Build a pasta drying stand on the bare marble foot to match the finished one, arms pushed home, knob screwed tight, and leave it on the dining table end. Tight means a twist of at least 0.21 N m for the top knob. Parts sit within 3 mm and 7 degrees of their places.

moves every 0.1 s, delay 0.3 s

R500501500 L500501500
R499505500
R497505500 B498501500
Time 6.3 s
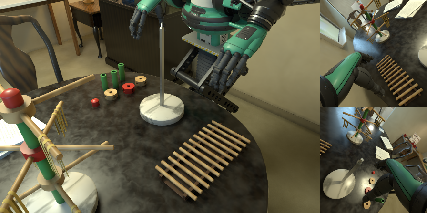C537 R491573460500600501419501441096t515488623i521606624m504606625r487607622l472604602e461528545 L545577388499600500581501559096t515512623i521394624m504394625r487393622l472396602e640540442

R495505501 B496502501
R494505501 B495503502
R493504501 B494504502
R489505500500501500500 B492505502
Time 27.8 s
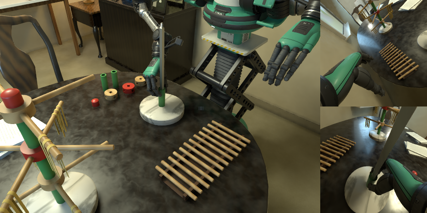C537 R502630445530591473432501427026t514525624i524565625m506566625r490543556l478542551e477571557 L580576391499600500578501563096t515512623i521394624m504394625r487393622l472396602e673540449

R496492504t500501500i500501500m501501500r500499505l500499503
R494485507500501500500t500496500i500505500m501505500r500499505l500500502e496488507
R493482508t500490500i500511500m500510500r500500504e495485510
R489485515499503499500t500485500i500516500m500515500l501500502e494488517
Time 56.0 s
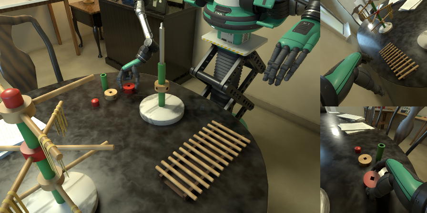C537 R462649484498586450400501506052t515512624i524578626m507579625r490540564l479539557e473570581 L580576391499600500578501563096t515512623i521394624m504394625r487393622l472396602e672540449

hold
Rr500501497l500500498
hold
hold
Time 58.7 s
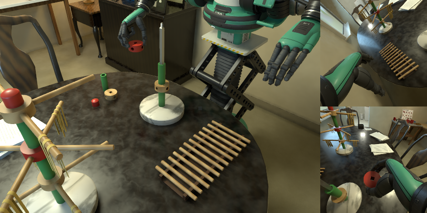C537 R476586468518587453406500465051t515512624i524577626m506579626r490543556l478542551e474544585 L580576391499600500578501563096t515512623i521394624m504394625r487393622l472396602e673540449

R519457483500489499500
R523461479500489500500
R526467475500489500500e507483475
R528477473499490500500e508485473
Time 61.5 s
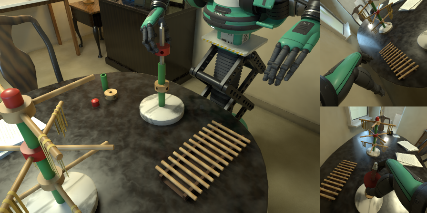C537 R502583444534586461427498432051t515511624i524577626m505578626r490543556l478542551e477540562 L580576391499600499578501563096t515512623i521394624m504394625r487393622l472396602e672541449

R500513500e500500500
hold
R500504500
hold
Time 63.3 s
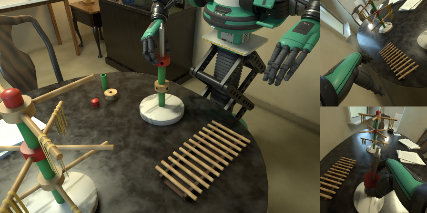C537 R501592444534586461426498432055t514508624i524578626m505579626r490543556l478542551e476544561 L580576391499600500578501563096t515512623i521394624m504394625r487393622l472396602e672540449

R499501502t500496500r500498507l501498506
R497494505t501502500i500502499m501499499l501498507
R494487508t501509500i500493500m500491500r500499506
R492484510t500513500i500488500m500488500
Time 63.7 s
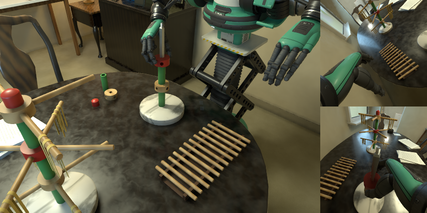C537 R501592444534586461426498432070t514502624i524588626m506588626r490542559l478541553e476544561 L580576391499600500578501563096t515512623i521394624m504394625r487393622l472396602e672540449

R487488513500499499500t500503500i500497500m500497500
R481495515t500506500i500497500m500498500r500500499l500501499
R472504519499499499500t500501500i500497500m500497500r499500500l500501500e497502526
R463512524499499499500t500504500i500495500
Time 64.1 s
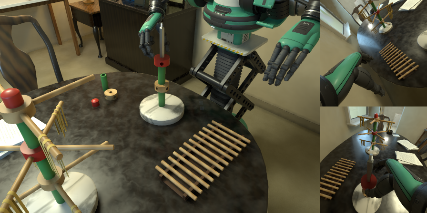C537 R499586447533586461426498432058t515509624i524583625m506582625r490540566l479539560e475542565 L580576391499600500578501563096t515512623i521394624m504394625r487393622l472396602e672540449

R458518527500498499500t500501500i500499500m500500501
R457524528500498499500t500508500i499497500m500497500r500500499l500500499
R459528526t500502500i500498500m500498500r501500500l500499500
R460532523499499499500t500504500i500497500m500497499
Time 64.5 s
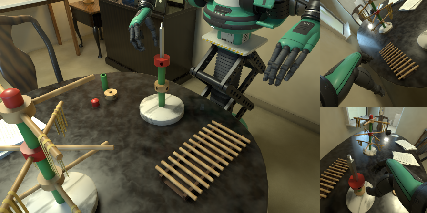C537 R488584455535585461427498431051t515513624i524579625m506578625r490540566l479540559e474543576 L581576391499600500578501563096t515512623i521394624m504394625r487393622l472396602e672540449

R461534521t500499500i500499500m500501500e501513517
R462537520500499499500m500501500
R462537519500499499500i500501500
R461538519500499499500
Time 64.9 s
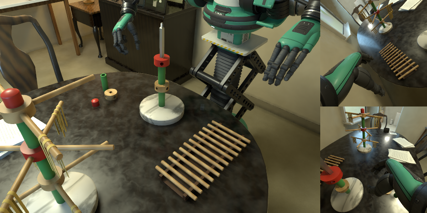C537 R470593466537584461429499430044t515517624i524577625m506576625r490540566l478539560e474550588 L580576391499600500578501563096t515512623i521394624m504394625r487393622l472396602e672540449

R461536519499499499500
R461535520
R462534522499499500500
R464534523500499500500
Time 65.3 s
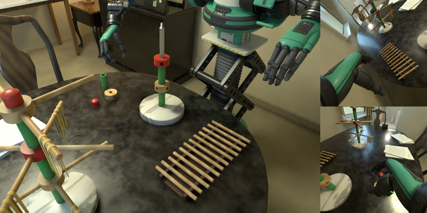C537 R453607474539583461430499429045t515517624i524577625m506577625r491540566l478539560e474557592 L580576391499600500578501563096t515512623i521394624m504394625r487393622l472396602e673540449

R469532521500499500500
R477529517
R485524513
R490519509
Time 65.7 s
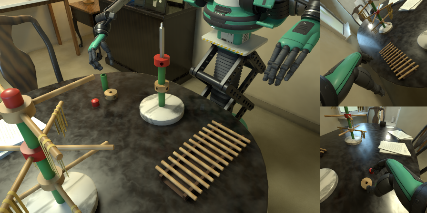C537 R437620482540582460431499428045t515517624i524577625m506577625r491540566l478539560e474565593 L580576391499600500578501563096t515512623i521394624m504394625r487393622l472396602e672540449

R494514506500500500500
hold
hold
R501506500
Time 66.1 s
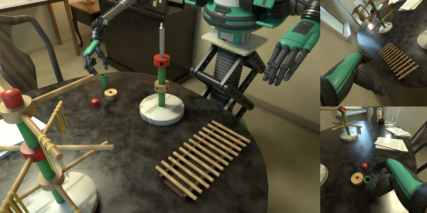C537 R429628488541582460431499428045t515517624i524577625m506577625r491540566l478539560e475571592 L580576391499600500578501563096t515512623i521394624m504394625r487393622l472396602e672540449

R503510498e499498498
R505515496
R506517494
R506518494
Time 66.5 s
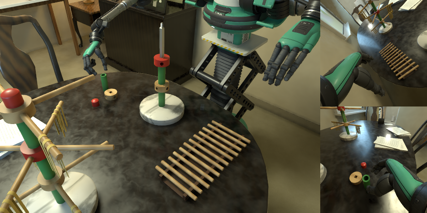C537 R429629489541582460431499428045t515517624i524577625m506577625r491540566l478539560e475572592 L580576391499600500578501563096t515512623i521394624m504394625r487393622l472396602e672540449

R506517494
R506515495
R504511497
hold
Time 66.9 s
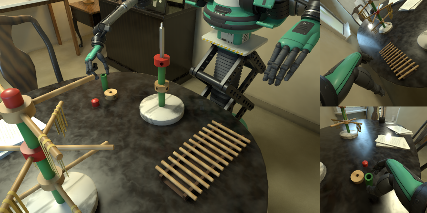C537 R431634487541582461431499428045t515517624i524577625m506577625r491540566l478539560e475573590 L580576391499600500578501563096t515512623i521394624m504394625r487393622l472396602e672540449

hold
Rt500503500i500498500m500498500
Rt500505500i500495500m500495500
Rt500505500
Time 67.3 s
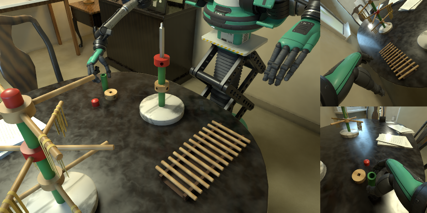C537 R433637485541582460431499428045t515517624i524577625m506577625r491540566l478539560e475574589 L580576391499600500578501563096t515512623i521394624m504394625r487393622l472396602e672540449

Rt500504500i500495500m500495500
Rt500504500i500495500m500495500
Rt500504500i500495500m500495500
Rt500504500i500495500m500495500
Rt500504500i500495500m500495500
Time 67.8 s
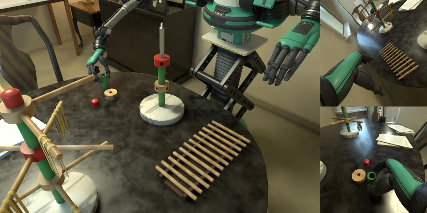C537 R433637485541582460431499428035t515522624i524572625m506572625r491540566l478539560e475574589 L580576391499600500578501563096t515512623i521394624m504394625r487393622l472396602e672540449

Rt500504500i500495500m500495500
Rt499500500i500500499m500495500
Rt500505499i500498499m500499499
Rt501512497i499496499m500497498r499500498l501501498
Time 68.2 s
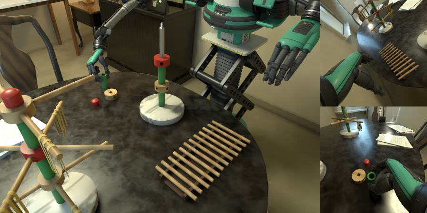C537 R433637485541582460431499428025t515526625i524566625m506566625r491540566l478539560e475574589 L580576391499600500578501563096t515512623i521394624m504394625r487393622l472396602e672540449

Rt502518495i499492498m500495497r500500497
Rt501518495i499491498m500493497r500500497l501501497
Ri499490497m499492497r500500497
Rr500500497l500500498
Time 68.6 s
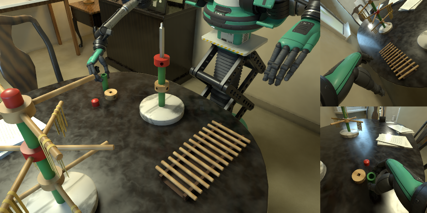C537 R433637485541582460431499428022t515527624i524565625m506564625r490540566l479539559e475574589 L580576391499600500578501563096t515512623i521394624m504394625r487393622l472396602e672540449

Rr500500497l500500498
Rt502517495r500500497l500500498
hold
Rr500501497l500501498
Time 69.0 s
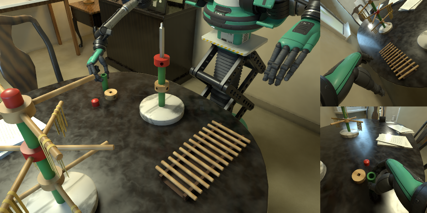C537 R433637485541582460431499428021t515528624i524564625m506564625r490540562l479540556e475574589 L580576391499600500578501563096t515512623i521394624m504394625r487393622l472396602e672540449

hold
R500503500
R500496500r499501499l500501498
R502487500
R509477495501500501500
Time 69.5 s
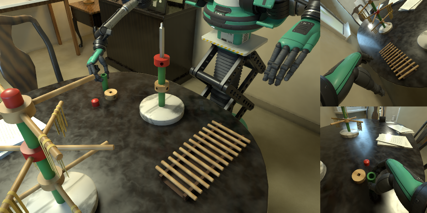C537 R433637485541582460431499428021t515528624i524564625m506563625r490541558l478541553e475574589 L580576391499600500578501563096t515512623i521394624m504394625r487393622l472396602e672540449

R517470490t503517495r500501499
R523464486501500501500e498474505
R526461485e498473503
R527459484e499475502
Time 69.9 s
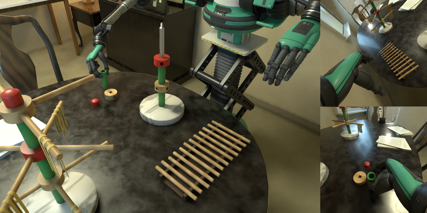C537 R434630484540583461431499428021t515528624i524564625m506563625r490542557l478542551e475570591 L580576391499600500578501563096t515512623i521394624m504394625r487393622l472396602e672540449

R526460485501499501500e500477501
R525458485
R525457485501500500500
R524457485501500500500
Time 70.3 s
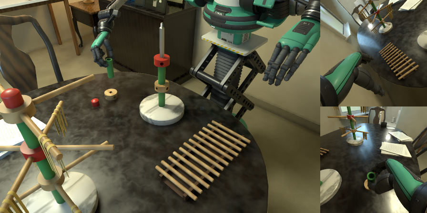C537 R445612478539584462431499428021t516528624i524564625m506563625r490542556l478542551e474560593 L581576391499600500578501563096t515512623i521394624m504394625r487393622l472396602e672540449

R523457486
R523457486t501517495i498490497m500494498r500501500e501479491
R523456486501500501500
R524457486
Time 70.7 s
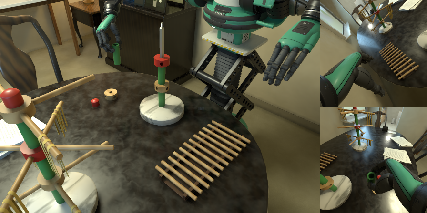C537 R455593472538585463431499427021t516528624i524564625m506563625r490542556l478542551e474551592 L580576391499600500578501563096t515512623i521394624m504394625r487393622l472396602e673540449

R524457486
R524458485e504477482
R526460484501499501500e506474480
R529461483
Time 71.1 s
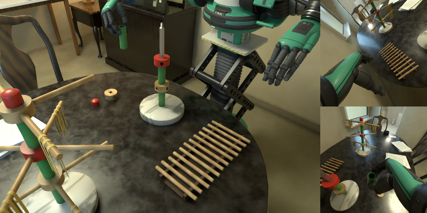C537 R465572467537585464431499427021t515528624i524564625m506563625r490543556l478542551e475543587 L580576391499600500578501563096t515512623i521394624m504394625r487393622l472396602e672540449

R531463482501500501500
R534468480
R537473478501500501500
R536482478e513479474
